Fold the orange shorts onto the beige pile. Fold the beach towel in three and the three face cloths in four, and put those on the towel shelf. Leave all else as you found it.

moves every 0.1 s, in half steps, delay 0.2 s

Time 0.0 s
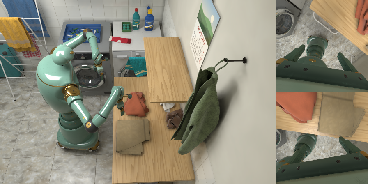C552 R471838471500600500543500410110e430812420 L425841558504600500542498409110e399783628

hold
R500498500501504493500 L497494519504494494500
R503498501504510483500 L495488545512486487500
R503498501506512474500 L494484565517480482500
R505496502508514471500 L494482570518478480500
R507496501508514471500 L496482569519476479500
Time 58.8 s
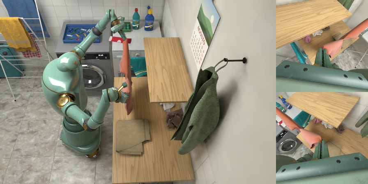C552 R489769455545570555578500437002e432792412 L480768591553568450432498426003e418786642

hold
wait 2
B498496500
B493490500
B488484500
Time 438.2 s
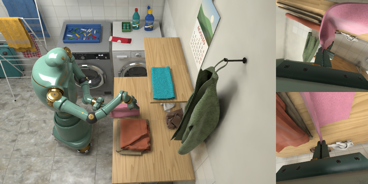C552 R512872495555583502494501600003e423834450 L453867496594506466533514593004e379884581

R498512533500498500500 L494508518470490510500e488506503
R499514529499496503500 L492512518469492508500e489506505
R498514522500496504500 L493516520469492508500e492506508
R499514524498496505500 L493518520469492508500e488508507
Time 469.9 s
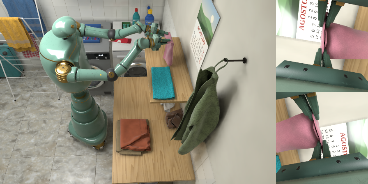C552 R564737550595510531509401506007e462761491 L561739573596512476489599504005e455771611

R461516499 L460516497
R461514499499500503500 L460514497499500503500
R461514499 L461514499
R459516500501500502500 L461516499e488536498
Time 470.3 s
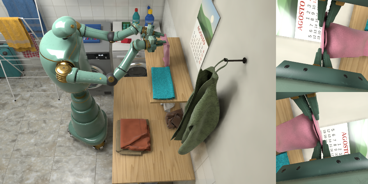C552 R556741550594512531510401506007e461768485 L553743573596514476487599504005e452780614

R461516499501500502500 L460516497501500502500
R461518499500502504500 L460518497
R465524499500500504500 L462524498500500504500
R468534500500500504500 L468532500500500506500
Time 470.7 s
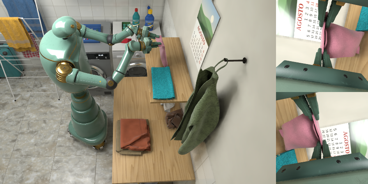C552 R547744549594514530512401506007e459774482 L544747572596515476486599504005e450788614

R470538500500500506500 L471536499500500506500
R469540498499500507500 L471540499500500506500
R470538500499500507500 L471540499500500506500
R470538500499500507500 L471538499499500507500
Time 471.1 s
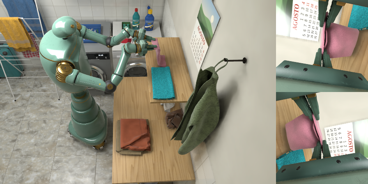C552 R541751549594517530516401506007e458779480 L538753572595518476482598504005e447793614

R472538501499500509500 L471538499499500509500
R476540499500500511500 L473538498501500513500
R476540499499500513500 L475538497499500513500
R476538499499500513500 L477538497499500513500
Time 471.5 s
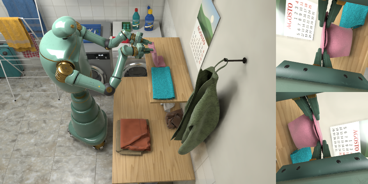C552 R535760549593522530521403507007e456784478 L532762572594524476477597504005e443800615

R476538499499500513500 L476538499501500513500
R478536498499500513500 L478536500501500513500
R485520500 L486522502499500509500
hold
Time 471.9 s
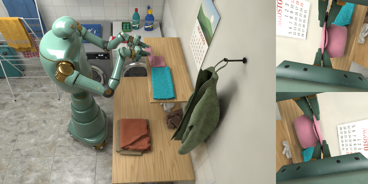C552 R530769549590531530531405507007e454789477 L527770571592532476468595504005e440804614

hold
R500500500 L500498500
L500498500501500502500
hold
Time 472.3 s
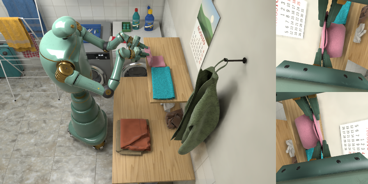C552 R529770549589533530533406507007e453790477 L526772571591534476466594503005e439806614

hold
hold
R515500500501502513500 L513502501499500513500
R533500502499502524500 L529502501499500524500
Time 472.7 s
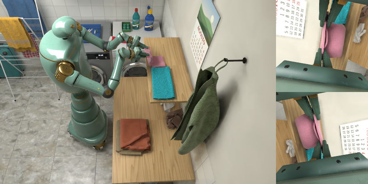C552 R529771549589533530533406507007e453790477 L526772571591535476465594504005e440805614

R543502504499500529500 L536500503499500529500
R541506505499498529500 L536502504499498529500
R531512502499500524500 L529510501498500527500
R522518502500500522500 L522518502498500522500
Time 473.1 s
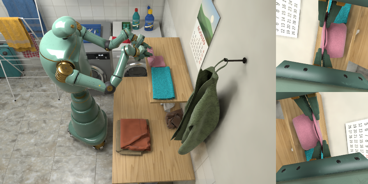C552 R536772549583548529548413508007e456784481 L532773572584549476450587503005e444799610

R522524502500500522500 L522520502499500520500
R524526501498500520500 L525520503499500520500
R527524502498500520500 L527522502500500522500
R526522500499500520500 L524522501499500520500
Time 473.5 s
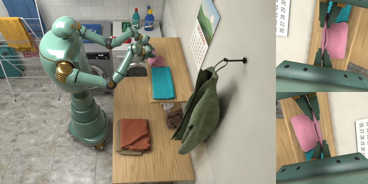C552 R542777550572562529563423509007e459777488 L538777572574563475435576502005e449789606

R522522500501500517500 L520524501499500518500
R517526499500500515500 L517526499499500518500
R516528502500500515500 L515526500500500515500
R517528504500500515500 L515528500500500515500
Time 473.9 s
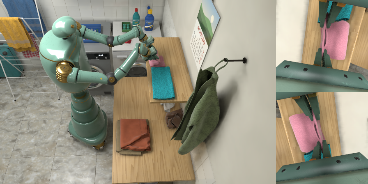C552 R546782550564571529572431509007e460773492 L543782572565571475426568501005e451784605

R518528501498500516500 L515528500500500515500
R515526500499500513500 L513524501500500515500
R509516501499500509500 L507514501
R502506499 L501504502500498504500
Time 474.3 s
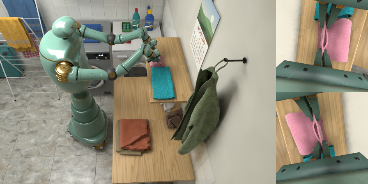C552 R550788550556578528579440510007e461767498 L546788572557578474419559501005e453777603

hold
L498498501500500500500
hold
L498500501
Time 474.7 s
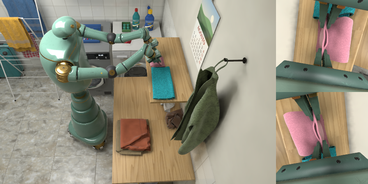C552 R551790550554580528581442510007e460765501 L547789573554580474417556501005e454774602

R497498499500500500506 L498498501500500500515
R497496499 L498496501500500500508
R497494499500500500514 L498494501500500500522
R498494501 L498494501
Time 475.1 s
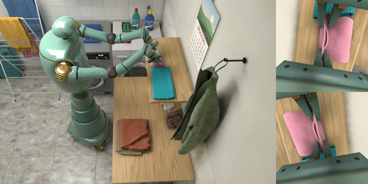C552 R550790550554580528581442510013e460765501 L547789573555580474418557501019e454774603

R498494501500500500513 L500494500500500500518
R498494501 L499494498
R497486499501500497503 L497488499499500498503
R497472499501500491500 L496472500501500491500
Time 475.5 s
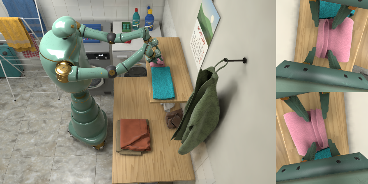C552 R550789550554580528581442510040e461765501 L547788573555580474418557501040e454774603

R495460498500500485503 L496460500501500487503
R493456499499500483500 L494456500500500485500
R483460496501500482500 L483460501501500482500
R456472492501500482500 L458474502501500480500
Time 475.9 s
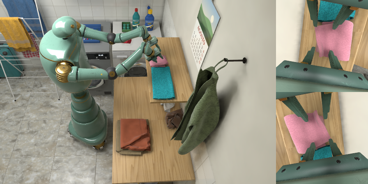C552 R550782550559575528576436510046e461766498 L547782573560576475422562501046e454774603

R430486488501500480500 L434486503501500480500
R417492489502500480500 L422492506500500478500
R417492489502500480500e482552440 L421494507500500478500
R421492487501500480500 L423494508501500480500
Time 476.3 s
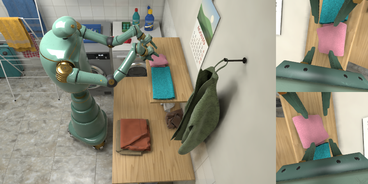C552 R540777548570566529566426509046e460775488 L537777573571566475432573501046e451786606

R423494486501500480500 L426492509502500480500e461562505
R423494486501500480500 L425492507502500480500
R433494489499500483500 L434492503502500484500
R460496493 L461496501501500491500
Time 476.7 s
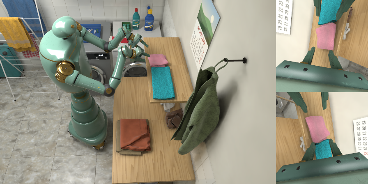C552 R524775545579553530554416508046e455785477 L521775575580554476444583502046e442802608

L489500500
hold
hold
hold
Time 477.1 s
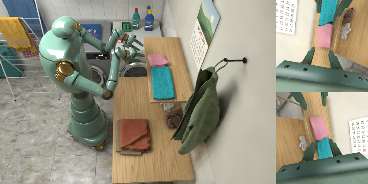C552 R517775544582549530549413508046e453789472 L514775576583550476449586502046e438808609

hold
L497498499
R498498501
hold
